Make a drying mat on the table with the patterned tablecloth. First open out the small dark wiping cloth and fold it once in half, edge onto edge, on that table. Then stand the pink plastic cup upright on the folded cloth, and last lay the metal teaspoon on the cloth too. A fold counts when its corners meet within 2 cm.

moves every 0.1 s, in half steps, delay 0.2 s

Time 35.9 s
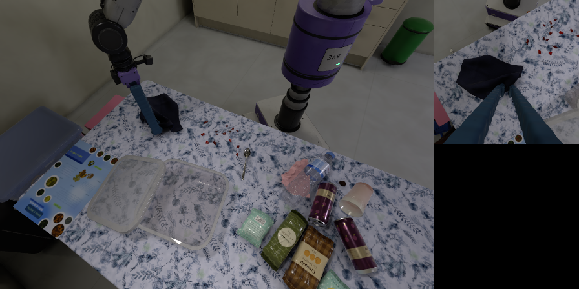C558 R425677385500600500542500409009e503507423

hold
hold
hold
hold
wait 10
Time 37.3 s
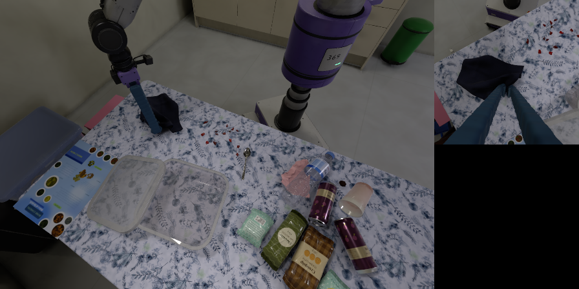C558 R425677385500600500542500409004e503507423

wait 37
R488478476500506500500
R475456454500512500500
R466456445500514500500
R457470446499516502500
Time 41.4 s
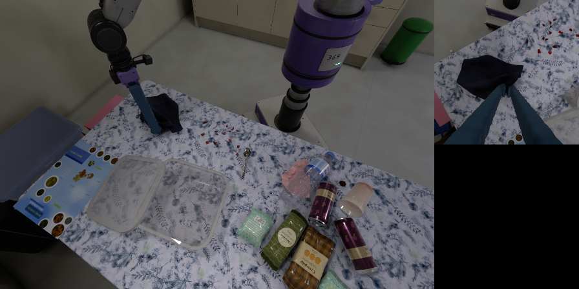C558 R423674382500600500540500408004e504508421

R448488447497518501500
R445498444497518503500
R447504449497516503500
R449504454496516505500
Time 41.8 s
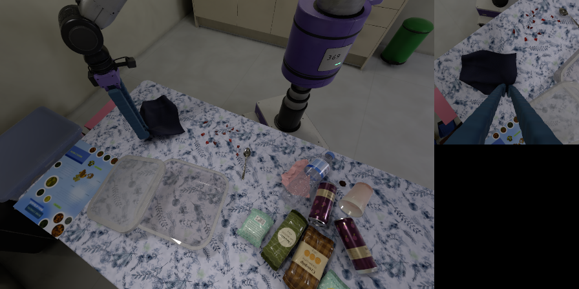C558 R413669370500600500528500404004e501523416

R460504465496512505500
R479504483499506504500
hold
hold
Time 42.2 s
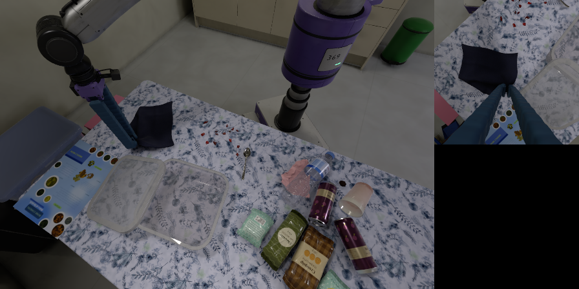C558 R405670361499600499518499402004e498540413

hold
R498498499
hold
R500500500
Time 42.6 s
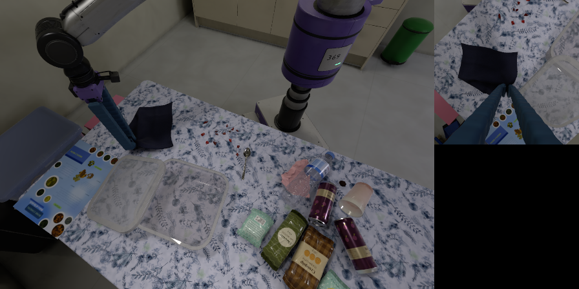C558 R404670361498600499518499402004e499538413

R499510502
R499516502500500500506
R500514500
R500504500500500500517
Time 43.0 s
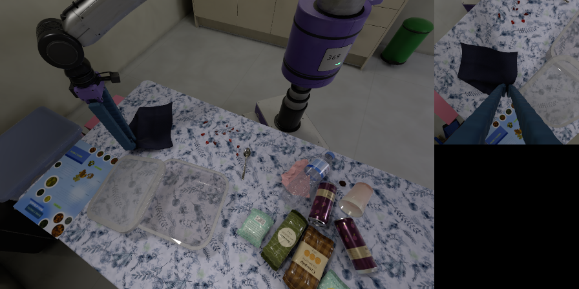C558 R404672361498600499518499402004e498540413

R500496500
R499484502500500500516
R502464501
R506446507500500500537
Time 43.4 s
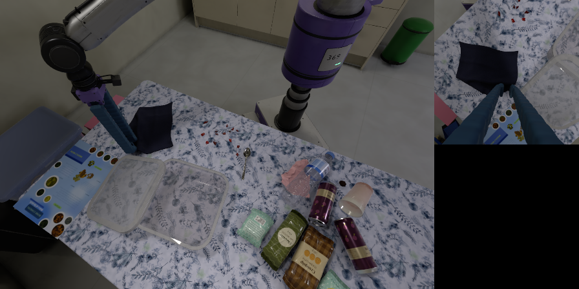C558 R404673361498600499518500402027e498540413

R516436519
R526438536500498500540
R541456553501498498532
R553474562501498496540
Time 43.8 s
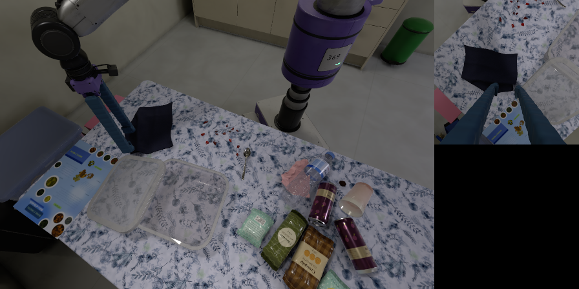C558 R406662364497600499518499402079e501522416

R559480569501496496532
R563476574501496496540
R565476580502496494532
R560478576504496495500
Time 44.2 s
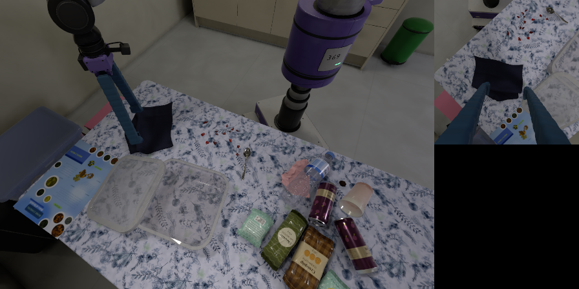C558 R418656377497600498521499402143e508498424

R539486548
R515492517
R499500502
R500500500
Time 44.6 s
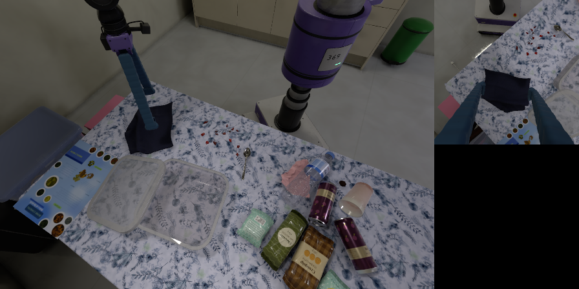C558 R428652390498600499523499403170e512487430

R502500501501500498489
R511530504501504498500
R522564509501510498480
R526580510500512500500
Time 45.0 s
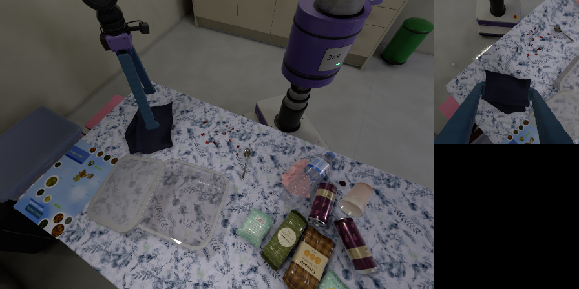C558 R428654390500600500522500403163e511489429

R520574508499510502500
R513564505499506502500
R506556502500502500500
R502534501
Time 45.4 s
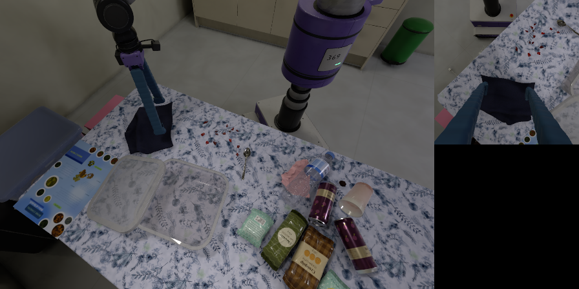C558 R433670392500600500515500401149e508495427

hold
hold
hold
hold
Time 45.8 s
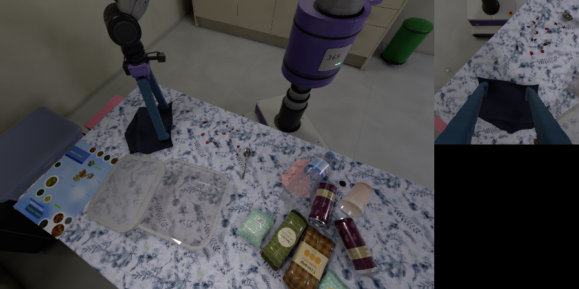C558 R434677392500600500514500401149e507498426

R500502500
R500508500
R500510500
R500508500
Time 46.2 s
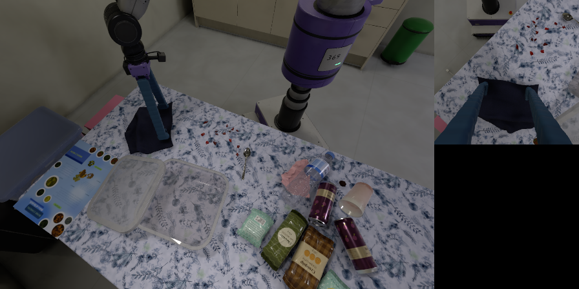C558 R434677392500600500514500401149e506499426

R500508500
R500510500
R500498500
hold
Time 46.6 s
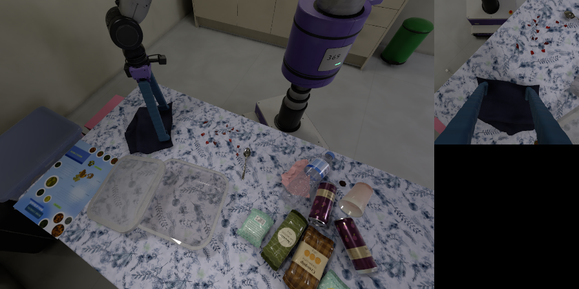C558 R434679392500600500514500401150e506500426

hold
hold
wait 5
R508500501
R523502501500502500500
